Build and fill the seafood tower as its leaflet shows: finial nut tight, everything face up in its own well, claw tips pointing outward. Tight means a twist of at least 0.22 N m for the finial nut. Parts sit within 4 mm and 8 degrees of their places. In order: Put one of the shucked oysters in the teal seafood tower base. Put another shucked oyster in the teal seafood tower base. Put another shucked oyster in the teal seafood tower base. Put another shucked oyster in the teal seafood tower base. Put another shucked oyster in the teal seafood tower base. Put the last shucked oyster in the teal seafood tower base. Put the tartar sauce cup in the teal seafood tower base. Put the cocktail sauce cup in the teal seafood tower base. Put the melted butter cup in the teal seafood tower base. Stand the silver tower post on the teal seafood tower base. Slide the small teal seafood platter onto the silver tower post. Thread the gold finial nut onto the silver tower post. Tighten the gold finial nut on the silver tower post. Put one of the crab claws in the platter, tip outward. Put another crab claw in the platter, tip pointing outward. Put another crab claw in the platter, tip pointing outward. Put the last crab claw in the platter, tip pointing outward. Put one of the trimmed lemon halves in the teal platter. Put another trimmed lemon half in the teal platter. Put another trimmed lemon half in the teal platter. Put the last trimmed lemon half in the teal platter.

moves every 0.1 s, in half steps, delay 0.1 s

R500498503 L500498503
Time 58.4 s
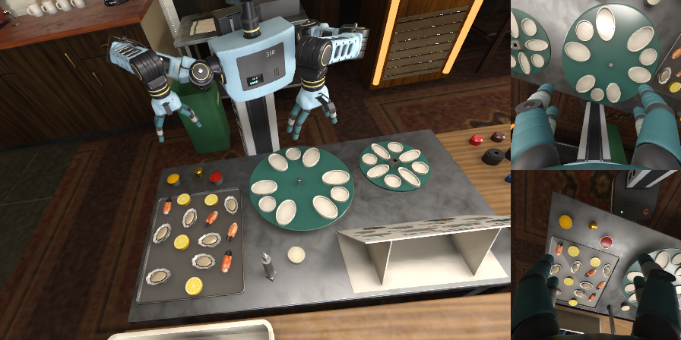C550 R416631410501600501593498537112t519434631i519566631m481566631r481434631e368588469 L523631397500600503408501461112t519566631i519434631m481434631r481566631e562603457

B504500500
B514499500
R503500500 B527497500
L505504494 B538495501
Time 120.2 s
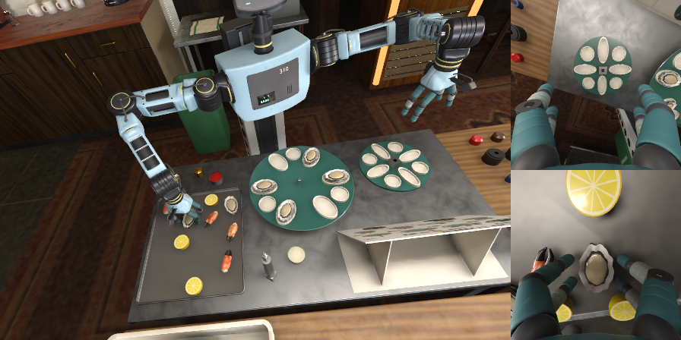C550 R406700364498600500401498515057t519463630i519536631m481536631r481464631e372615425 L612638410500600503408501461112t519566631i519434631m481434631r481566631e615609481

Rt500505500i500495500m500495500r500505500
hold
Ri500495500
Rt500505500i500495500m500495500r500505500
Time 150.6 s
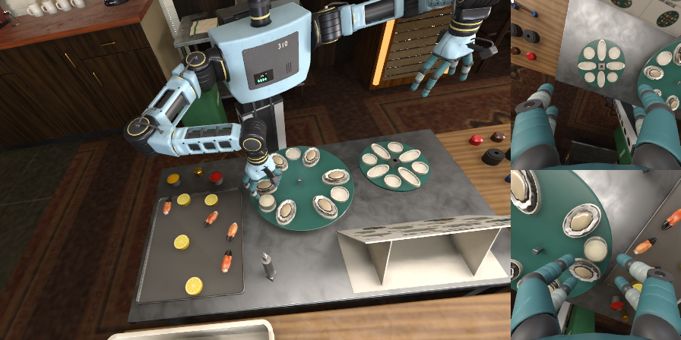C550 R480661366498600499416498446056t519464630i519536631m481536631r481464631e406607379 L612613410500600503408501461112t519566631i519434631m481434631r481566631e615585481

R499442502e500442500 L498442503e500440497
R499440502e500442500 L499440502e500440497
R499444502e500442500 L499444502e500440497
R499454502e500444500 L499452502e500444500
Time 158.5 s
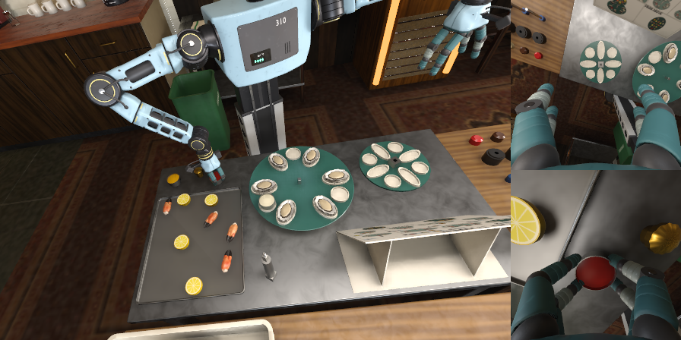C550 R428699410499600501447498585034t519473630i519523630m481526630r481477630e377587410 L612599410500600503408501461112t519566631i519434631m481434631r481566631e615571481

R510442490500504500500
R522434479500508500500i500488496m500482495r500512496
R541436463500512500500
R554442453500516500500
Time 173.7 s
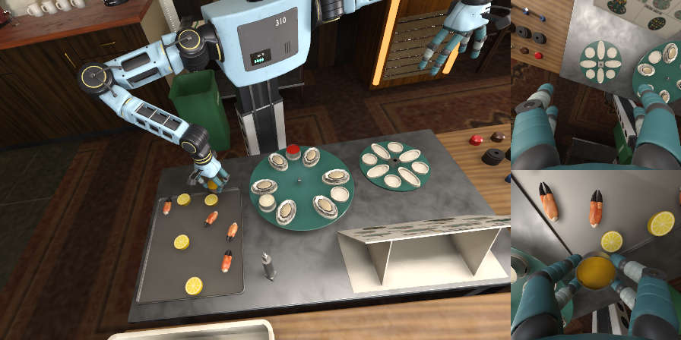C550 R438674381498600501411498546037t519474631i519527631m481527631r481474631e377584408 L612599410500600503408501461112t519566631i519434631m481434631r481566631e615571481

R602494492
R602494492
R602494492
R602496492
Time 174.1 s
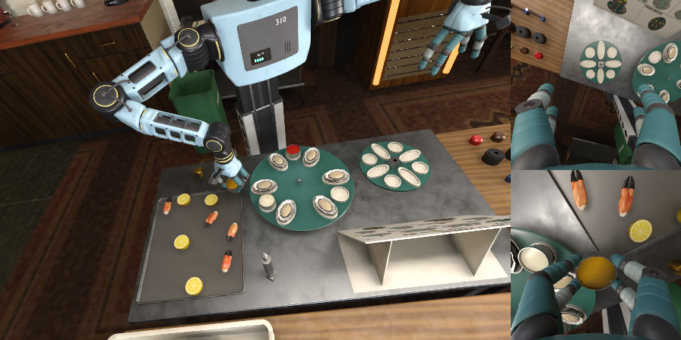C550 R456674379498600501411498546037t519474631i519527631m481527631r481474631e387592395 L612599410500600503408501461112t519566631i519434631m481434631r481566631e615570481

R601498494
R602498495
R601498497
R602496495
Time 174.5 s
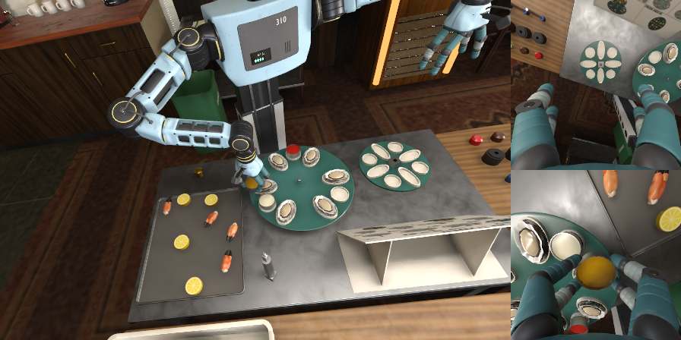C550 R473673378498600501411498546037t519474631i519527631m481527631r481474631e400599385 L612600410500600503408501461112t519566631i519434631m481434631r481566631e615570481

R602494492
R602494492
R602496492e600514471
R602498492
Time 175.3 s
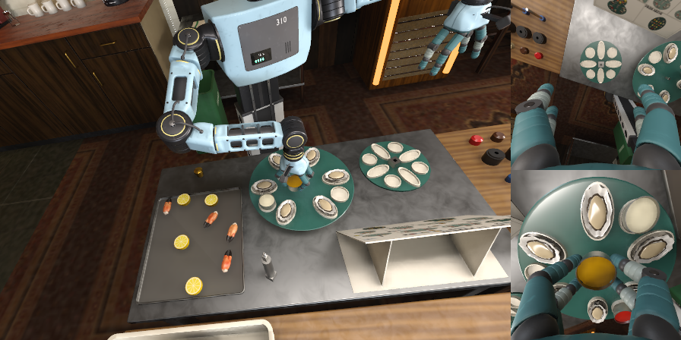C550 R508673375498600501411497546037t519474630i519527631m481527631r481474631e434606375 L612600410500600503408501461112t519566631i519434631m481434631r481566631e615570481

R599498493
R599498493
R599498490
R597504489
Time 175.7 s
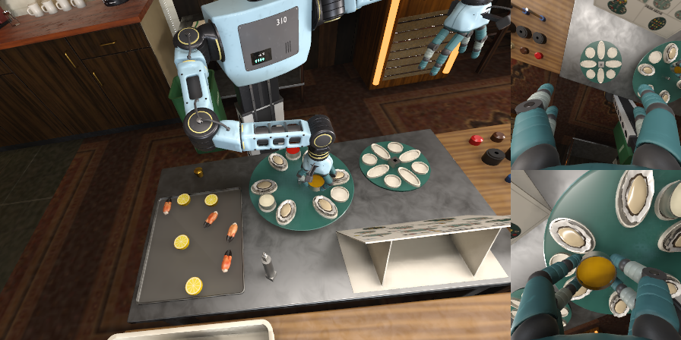C550 R525673373497600501411497546037t519474630i519527631m481527631r481474631e451607376 L612600410500600503408501461112t519566631i519434631m481434631r481566631e615570481

R593518491
R574536494
R544552497
R518556498
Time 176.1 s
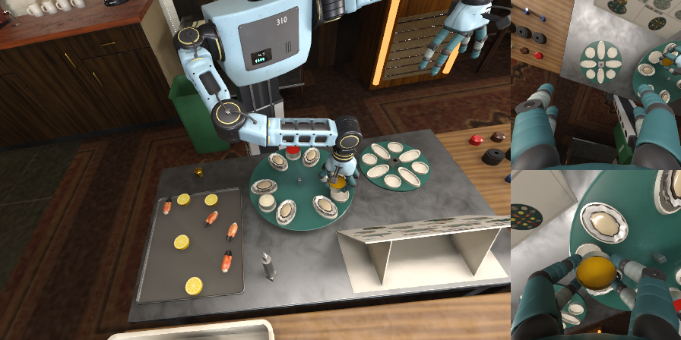C550 R541675372497600501411497546037t519474630i519527631m481527631r481474631e468607382 L612600410500600503408501461112t519566631i519434631m481434631r481566631e615570481

R503552500
R496542499
R494528501
R496516502
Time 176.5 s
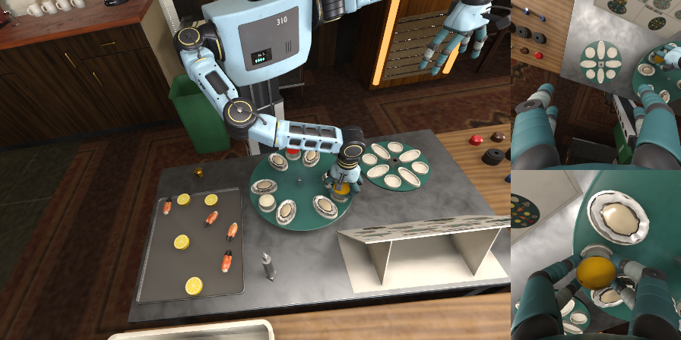C550 R544684371498600501411498546037t519474630i519527631m481527631r481474631e472610386 L612600410500600503408501461112t519566631i519434631m481434631r481566631e615570481

hold
hold
hold
R494500501
R492500501t500507498i501488497m501487497r501512497
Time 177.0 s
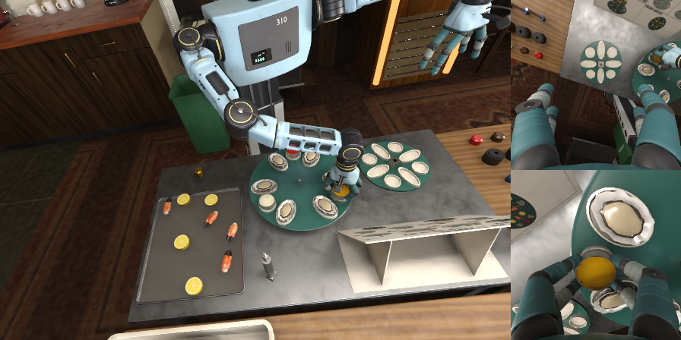C550 R544686372498600500411498546037t519474630i519527631m481527631r481474631e473611386 L612600410500600503408501461112t519566631i519434631m481434631r481566631e615570481

Rt500503499i500496499m500496499r500504499
Rt500499500i500501500m500501500r500499500
Rt500497500i500503500m500504500r500497500
Rt500495500i500505500m500505500r500495500
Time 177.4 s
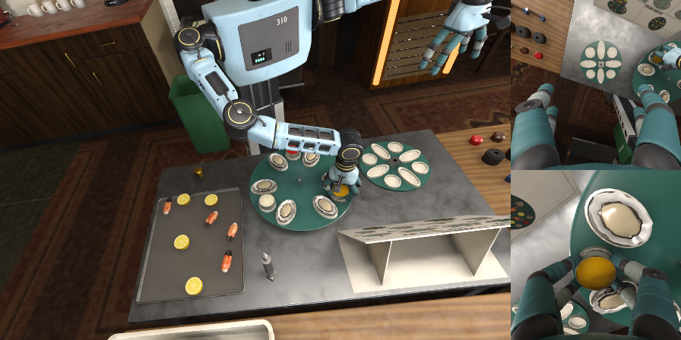C550 R543686372498600500411498546038t519473630i519528631m481527631r481473631e472611386 L612600410500600503408501461112t519566631i519434631m481434631r481566631e615570481

Rt500491500i500509500m500509500r500491500
Rm500507500r500491500
Ri500504500r500495500
Rt500499500m500502500
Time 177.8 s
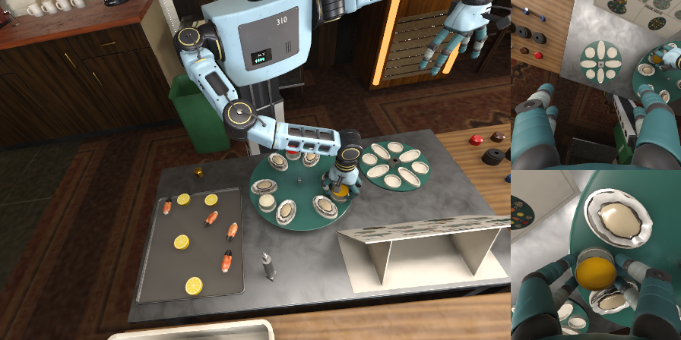C550 R543687372498600501411498546053t519465631i519535631m481535631r481466631e472611386 L612600410500600503408501461112t519566631i519434631m481434631r481566631e615570481

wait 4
R496498502
hold
R494498501
R494498501
hold
hold
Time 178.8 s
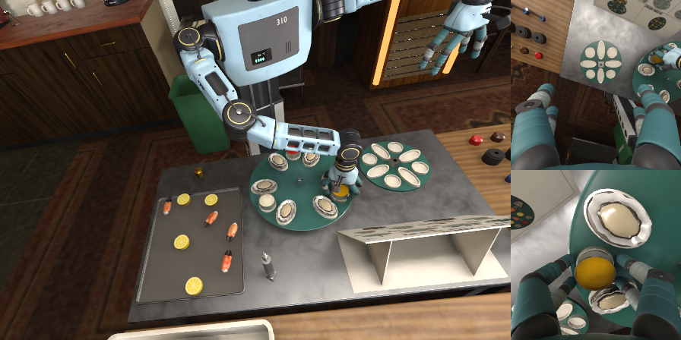C550 R543686372498600500411498546056t519464631i519536631m481536631r481464631e471611385 L612600410500600503408501461112t519566631i519434631m481434631r481566631e615570481

hold
R496484502
R496468502
R493446500
R486432495t500497500i500503500m500502500r500498500
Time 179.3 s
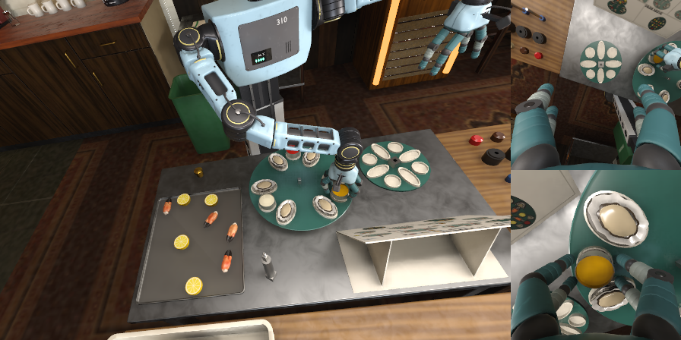C550 R543684372498600500411498546056t519464631i519536631m481536631r481464631e471610385 L612600410500600503408501461112t519566631i519434631m481434631r481566631e615570481

R470424480
R451426462500502500500t500495500i500505500m500505500r500495500
R436434446
R427444434502504501500t500495500i500505500m500506500r500494500
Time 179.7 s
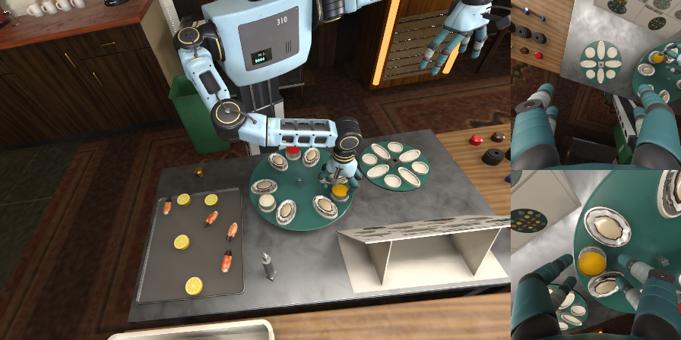C550 R539673369499600500411499546061t519461631i519539631m481538631r481462631e465605380 L612600410500600503408501461112t519566631i519434631m481434631r481566631e615570481

R423452429502504501500
R421454428502504501500t500495500i500505500m500505500r500495500
R421454428i500505500m500504500r500496500
R421456428502504501500t500496500i500505500m500505500r500495500
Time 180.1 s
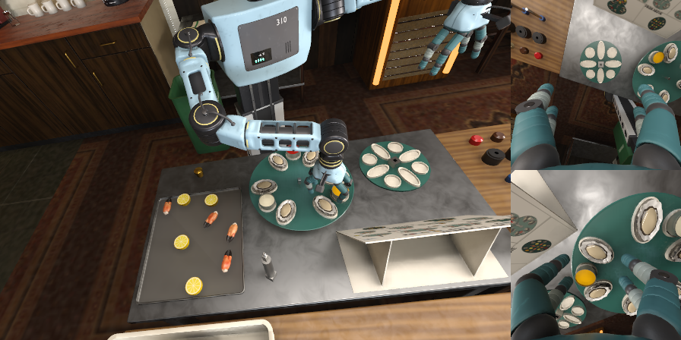C550 R527664357499600500412499548071t519456631i519543631m481543631r481457631e454601374 L612600410500600503408501461112t519566631i519434631m481434631r481566631e615570481

R421456428t500496500i500505500m500505500r500495500
R418458429500504500500t500496500i500505500m500505500r500495500
R418458429t500495500i500505500m500505500r500495500
R417458427499504502500t500496500i500505500m500504500r500496500
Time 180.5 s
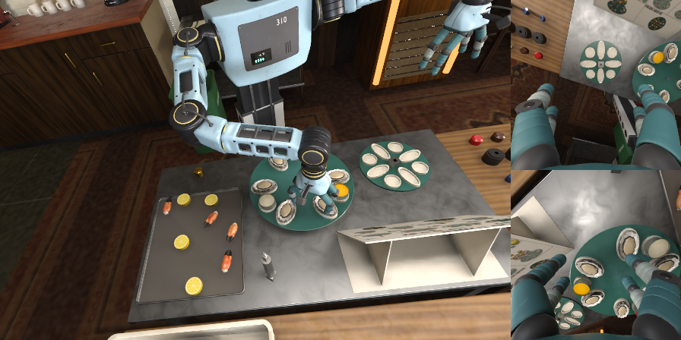C550 R514657345499600501413498550081t519451631i519549631m481549631r481451631e444597372 L612600410500600503408501461112t519566631i519434631m481434631r481566631e615570481

R417466427t500494500i500506500m500506500r500494500
R418474426499504502500
R418484423t500493500i500507500m500507500r500493500
R420494423t500496500i500505500
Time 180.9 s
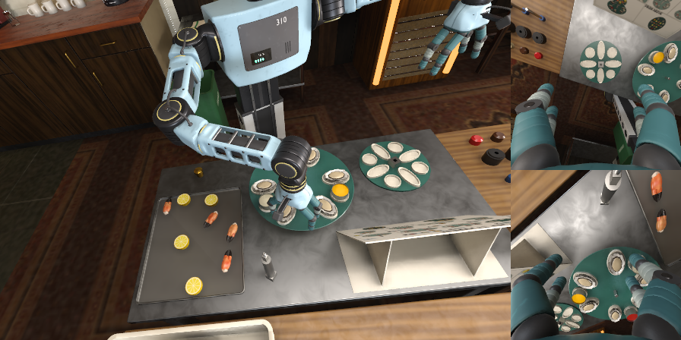C550 R501651332498600501414498552093t519445631i519554631m481554631r481446631e436594371 L612600410500600503408501461112t519566631i519434631m481434631r481566631e615570481

R424502425500502500500t500493500i500507500m500507500r500493500
R430506430
R440504437t499494500i500506500m500506500r500494500
R450500446i500505500m500505500r500495500
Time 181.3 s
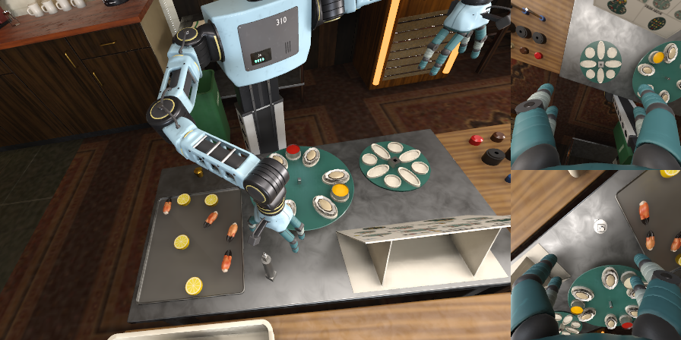C550 R488651319499600502415498553107t519438631i519561631m481561631r481439631e434592371 L612600410500600503408501461112t519566631i519434631m481434631r481566631e615570481

R462498460497502500500
R471498472
hold
hold
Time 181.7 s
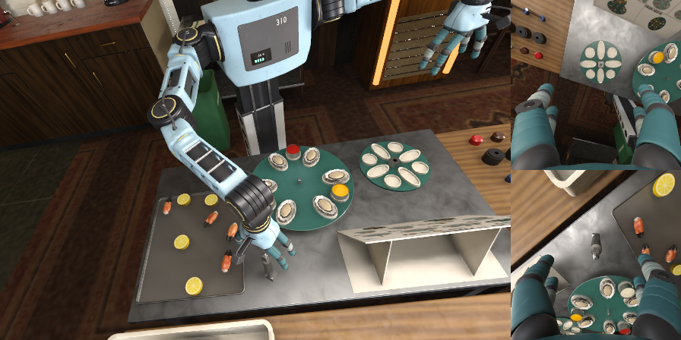C550 R481651311499600501415498553112t518434631i519566631m481566631r481434631e435592371 L612600410500600503408501461112t519566631i519434631m481434631r481566631e615570482

hold
hold
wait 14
R498502503t500503501i500497501m500497501r500503501
R499508504t500506502i500491503m500491503r500509503
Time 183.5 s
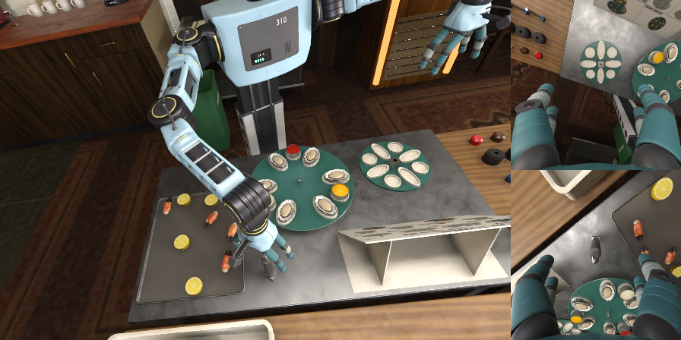C550 R481651310498600501415498553112t518434631i519567631m481566631r481434631e435592371 L612600410500600503408501461112t519566631i519434631m481434631r481566631e615570481

R499514504t500511500i500489500m500489500r500511500
R498520503t500511499i500489499m500489499r500511499
R498522503t500509499i500492498m500492498r500508498
R499522502t500511500i500491499m500491499r500509499
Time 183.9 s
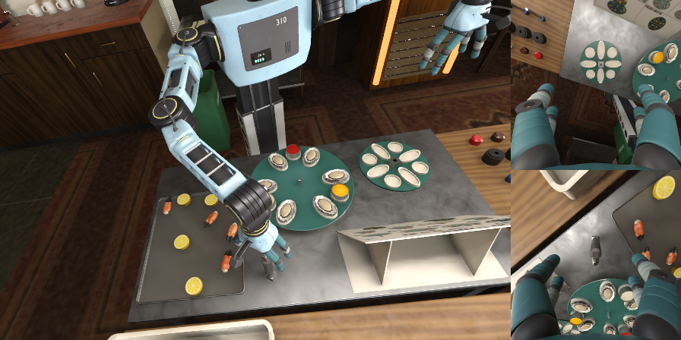C550 R481653311498600501415498553096t518445631i519557632m481556632r481444632e435592371 L612600410500600503408501461112t519566631i519434631m481434631r481566631e615570481

R500520503t500512500i500488500m500489500r500511500
R499518502t500512500i500488500m500488500r500512500
R498514503t500511500i500488500m500488500r500512500
R498510503t500510500i500488500m500488500r500512500
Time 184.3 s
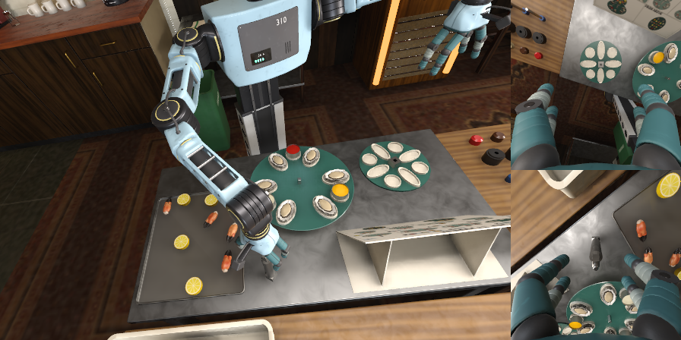C550 R481657311498600501415498553071t518458631i519545631m481545631r481455631e436594371 L612600410500600503408501461112t519566631i519434631m481434631r481566631e615570481

Rt500505500i500495500m500490500r500510500
Rt500504500i500495500m500495500r500505500
Ri500498500
Rt500506499i500492499m500494499r500506499
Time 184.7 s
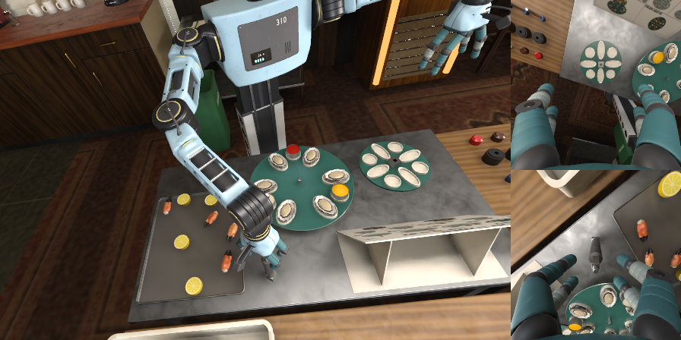C550 R481658311498600501415498553053t518467631i519536631m481534631r481466631e436595371 L612600410500600503408501461112t519566631i519434631m481434631r481566631e615570481

Rt500501500i500497500m500498500r500502500
Rt500504499i500494499m500493499r500507499
R497500500t500499500i500499500m500499500r500501500
R497502498
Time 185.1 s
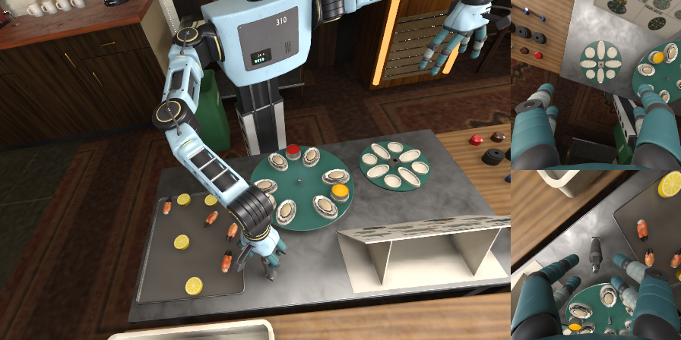C550 R481658311498600501415498553044t518470631i519531631m481530631r481470631e436595371 L612600410500600503408501461112t519566631i519434631m481434631r481566631e615570481

R495504494t500502500i500498500m500498500r500502500
R490506490t500506499i500492499m500492499r500508499
R489510487t500504500i500496500m500496500r500504500
R486514485t500500501i500499500m500499500r500501500
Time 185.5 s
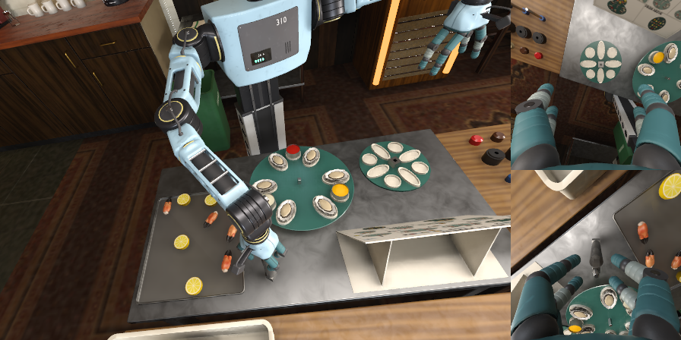C550 R480659309498600501415498553037t518473630i519527630m481526630r481474630e438595371 L612600410500600503408501461112t519566631i519434631m481434631r481566631e615570481

R489520487t500503500i500495499m500495499r500505499
R493522493t500503501i500498501m500499501r500501501
R494522498t500503500i500496500m500496500r500504500
R496520502i500500501m500500501r500500501
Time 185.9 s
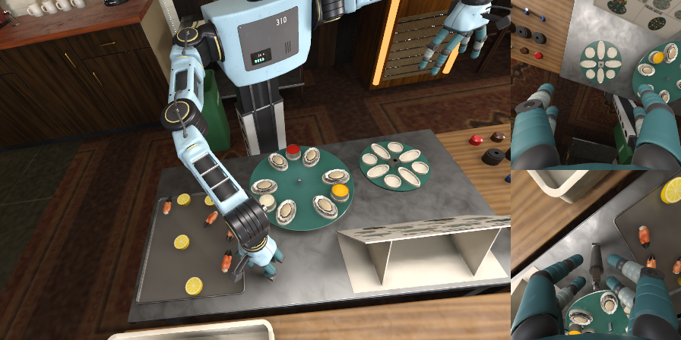C550 R479663307499600501416498553032t518476631i519524630m481523631r481477630e441596371 L612600410500600503408501461112t519566631i519434631m481434631r481566631e615570481

R496516502t500501500
R498512503
R498506503
hold
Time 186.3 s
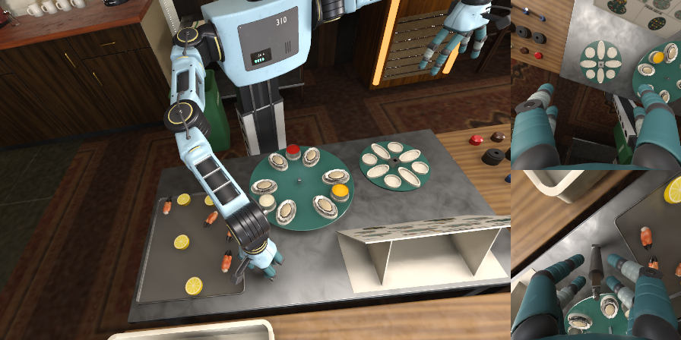C550 R479666307498600501415498553031t518477631i519524631m481523631r481477631e442597372 L612600410500600503408501461112t519566631i519434631m481434631r481566631e615570482

R498500503
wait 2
Rt500505500i500495500m500495500r500505500
hold
Rt500505500i500495500m500495500r500505500
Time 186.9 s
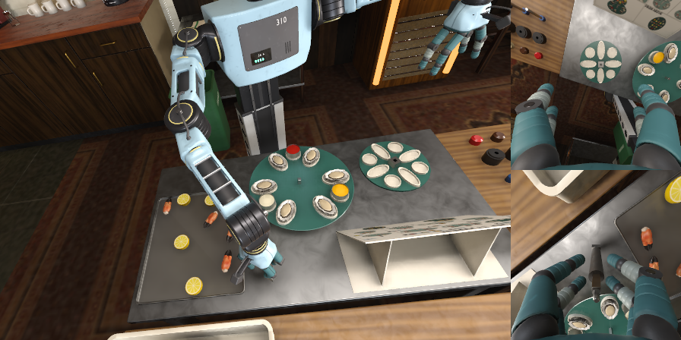C550 R479666306498600501415498553027t518479631i519522631m481521631r481479631e442597372 L612600410500600503408501461112t519566631i519434631m481434631r481566631e615570482

Rt500505500i500495500m500495500r500505500
Rt500505500i500495500m500495500r500505500
Rt500505500i500495500m500495500r500505500
Rt500505500i500495500m500495500r500505500
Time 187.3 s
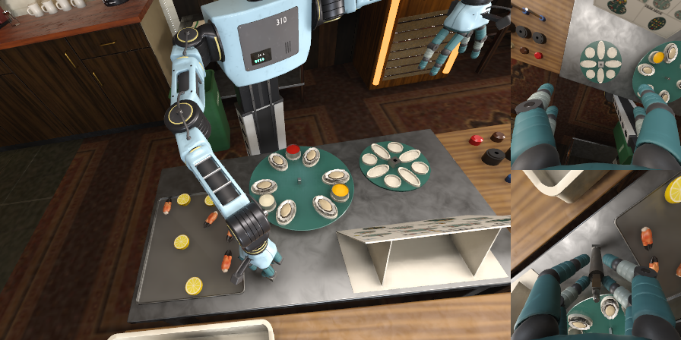C550 R479666306498600501415498553015t518485631i519516631m481516631r481484631e442597372 L612600410500600503408501461112t519566631i519434631m481434631r481566631e615570481

Rt500505500i500495500m500495500r500505500
Rt500505500i500495500m500495500r500505500
Rt500505500i500495500m500500499r500501500
Rt500505500i500495500m500500499r500500499
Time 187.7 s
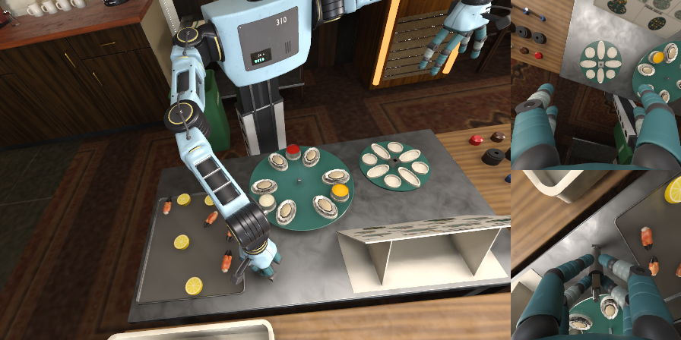C550 R479666307498600501415498553004t518491631i519511631m481513632r481488632e442597372 L612600410500600503408501461112t519566631i519434631m481434631r481566631e615570481

Rt500504500i500495500r500500499
Ri500495500
Rt500503498i500496498m500494498r500507498
Rt500506496i500491495m500489496r500512496
Rt500507496i500490494m500487495r500513495
hold
Rr500512495
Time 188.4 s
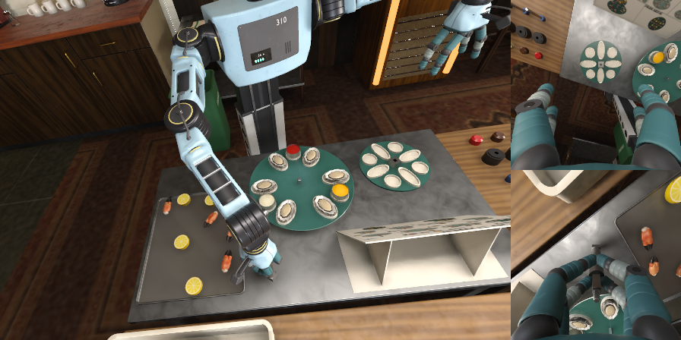C550 R479666306498600501415498553000t518495630i519507630m481513631r481489631e442597372 L612600410500600503408501461112t519566631i519434631m481434631r481566631e615570481

hold
hold
hold
R496498505
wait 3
Rt500509496i500486493m500483493r500516493
Rt500517490i500474483m500471483r500529483
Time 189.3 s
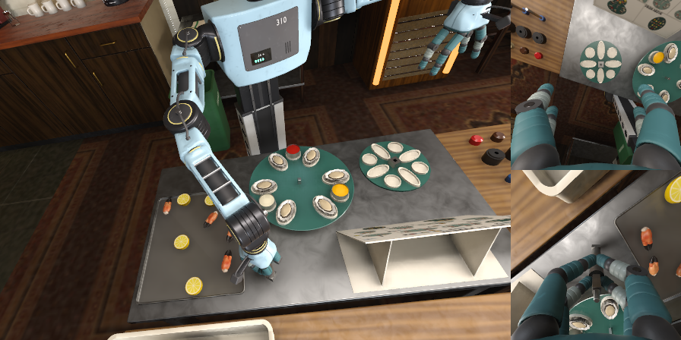C550 R478666307498600501415498553000t518495630i519507630m481513631r481489631e442597372 L612600410500600503408501461112t519566631i519434631m481434631r481566631e615570482

R498496503t500526482i500463470m500459470r500541469
R498492503t500526481i500462468m500459468r500541467
R498490503r500540468
R498486503
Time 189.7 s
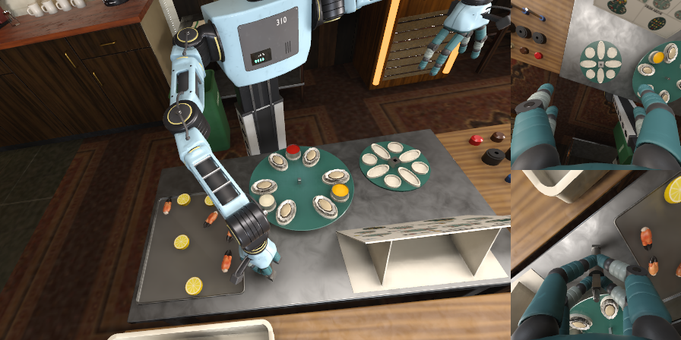C550 R478666307498600501415498553000t518497629i519506630m481511631r481490631e442597372 L612600410500600503408501461112t519566631i519434631m481434631r481566631e615570482

R498486503
R499484504
R499484504
R499486504
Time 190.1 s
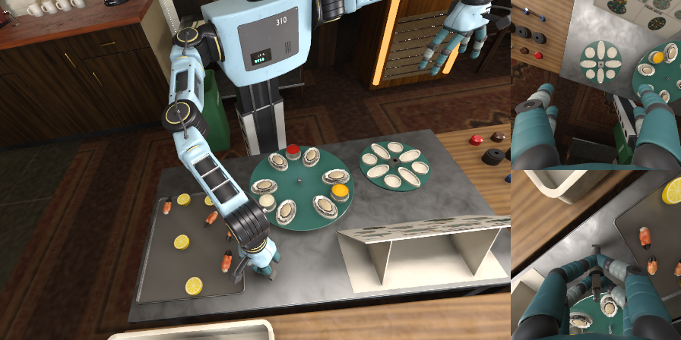C550 R478664306498600500416498553000t518497629i519506630m481511631r481490631e441596372 L612600410500600503408501461112t519566631i519434631m481434631r481566631e615570482

hold
R498492506
hold
hold
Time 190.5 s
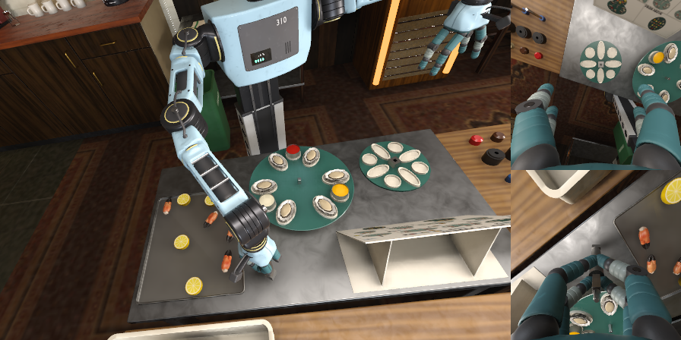C550 R479663307498600501415498553000t518497629i519506630m481511631r481490631e441596371 L612600410500600503408501461112t519566631i519434631m481434631r481566631e615570482

hold
R498496503
hold
R498490503
R498480503
R498466506
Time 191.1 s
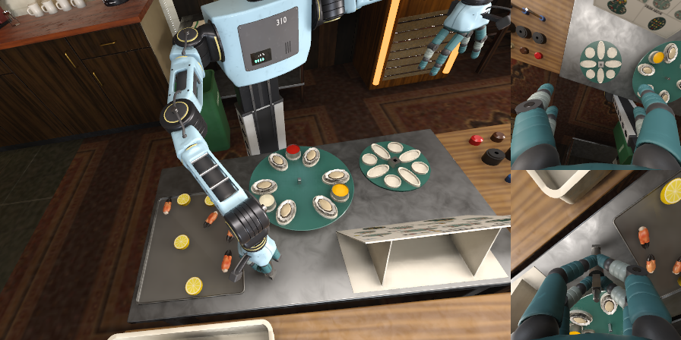C550 R479662307498600501415498553000t518497629i519506630m481511631r481490631e440596371 L612600410500600503408501461112t519566631i519434631m481434631r481566631e615570482

R498452506
R500438507
R500426510
R502418514
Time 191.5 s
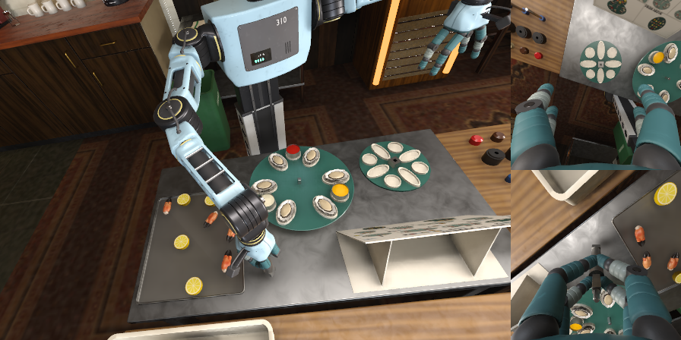C550 R479654307498600500415499553000t518497629i519506630m481511631r481490631e438593371 L612600410500600503408501461112t519566631i519434631m481434631r481566631e615570482

R505416521500498500500
R509420536500494500500
R515432551502490501500
R523452566503486500500
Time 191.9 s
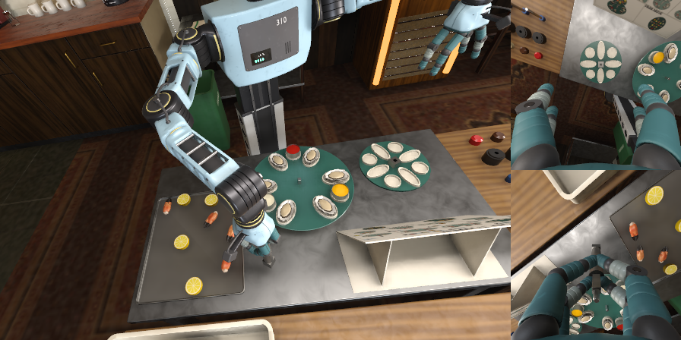C550 R480641311498600500415499552000t518497629i519506630m481511631r481490631e434588370 L612600410500600503408501461112t519566631i519434631m481434631r481566631e615570482

R528470577503484500500m500460469
R533484583503482500500
R535492585503480500500
R537496586503480500500
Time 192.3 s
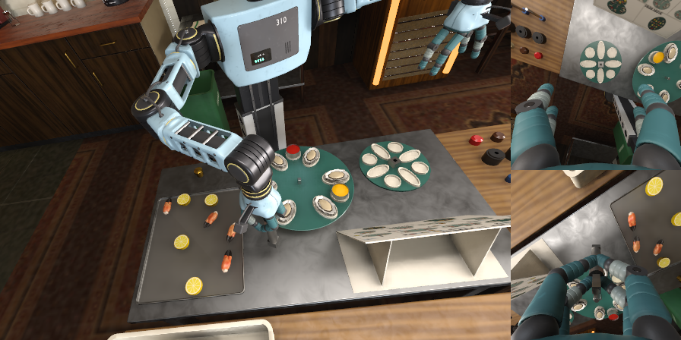C550 R485636323498600500410498544000t518497629i519506630m481511631r481490631e427587371 L612600410500600503408501461112t519566631i519434631m481434631r481566631e615570481

R535498587501480498500
R534498586501480498500
R534498586503480500500
R535498587503480500500
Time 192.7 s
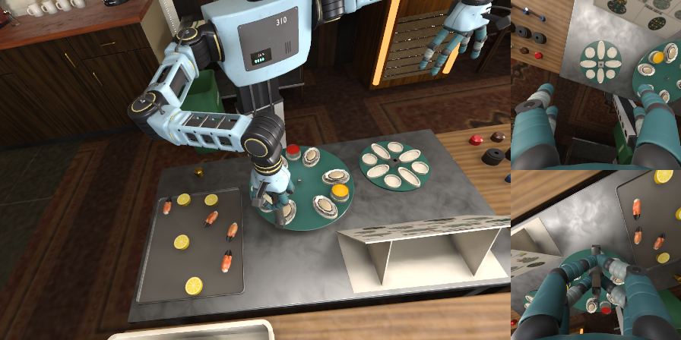C550 R491636336498600499406499533000t518497629i519506630m481511631r481490631e424588372 L612600410500600503408501461112t519566631i519434631m481434631r481566631e615570481

R537498589503480500500
R535498587502482501500
R535498585502482501500
R535498585503480500500
